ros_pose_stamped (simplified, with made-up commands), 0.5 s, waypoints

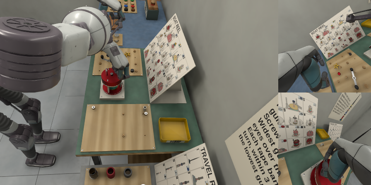R 643 -10 107, 1 1 -100, 52 -85 0, 0, tips 24 43 133, 27 73 134, 8 54 85. L 606 304 189, 0 0 -100, -100 0 0, 13, tips 24 -35 134, 26 -81 135, 9 -54 93. Base. Camera 643 -603 728, 11 62 -78, 99 -7 8
right_pose: {position: {x: 0.6429, y: -0.0095, z: 0.1072}, orientation: {x: -0.962, y: -0.271, z: -0.007, w: 0.001}}
right_gripper: {position: 0.0003}
right_thumb: {thumb_x: 0.0243, thumb_y: 0.0428, thumb_z: 0.1327}
right_index: {index_x: 0.0272, index_y: 0.0725, index_z: 0.1345}
right_middle: {middle_x: 0.0084, middle_y: 0.0545, middle_z: 0.0850}
left_pose: {position: {x: 0.6056, y: 0.3041, z: 0.1890}, orientation: {x: 0.706, y: -0.708, z: 0.001, w: 0.002}}
left_gripper: {position: 0.0129}
left_thumb: {thumb_x: 0.0238, thumb_y: -0.0346, thumb_z: 0.1335}
left_index: {index_x: 0.0260, index_y: -0.0815, index_z: 0.1354}
left_middle: {middle_x: 0.0088, middle_y: -0.0543, middle_z: 0.0926}
base: {forward: 0.0000, left: 0.0000, turn_left: 0.000}

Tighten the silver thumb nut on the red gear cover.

right_pose: {position: {x: 0.6420, y: -0.0076, z: 0.1061}, orientation: {x: -1.000, y: -0.029, z: -0.001, w: 0.002}}
right_gripper: {position: 0.0012}
right_thumb: {thumb_x: 0.0241, thumb_y: 0.0416, thumb_z: 0.1328}
right_index: {index_x: 0.0269, index_y: 0.0738, index_z: 0.1343}
right_middle: {middle_x: 0.0085, middle_y: 0.0545, middle_z: 0.0858}
left_pose: {position: {x: 0.6064, y: 0.3042, z: 0.1882}, orientation: {x: 0.706, y: -0.708, z: 0.001, w: 0.003}}
left_gripper: {position: 0.0133}
left_thumb: {thumb_x: 0.0236, thumb_y: -0.0339, thumb_z: 0.1334}
left_index: {index_x: 0.0255, index_y: -0.0820, index_z: 0.1352}
left_middle: {middle_x: 0.0088, middle_y: -0.0543, middle_z: 0.0918}
